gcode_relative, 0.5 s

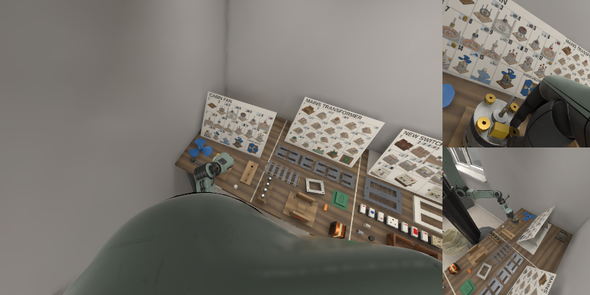R 528 -161 104, 15 -6 -99, 47 -87 12, 3, tips 15 40 148, 22 72 150, 8 52 82, -13 48 73. Base. Head -17 57. Camera 97 -21 1001, 52 -16 -84, -30 -95 0

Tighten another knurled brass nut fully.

G91 G1 X1.5 Y0.5 Z1.0 A-0.2 B0.0 C-14.2 S0.0
M100 (thumb) 2.9 0.5 0.0
M100 (middle) 0.1 0.7 -4.2
M100 (ring) 0.0 1.1 -3.0
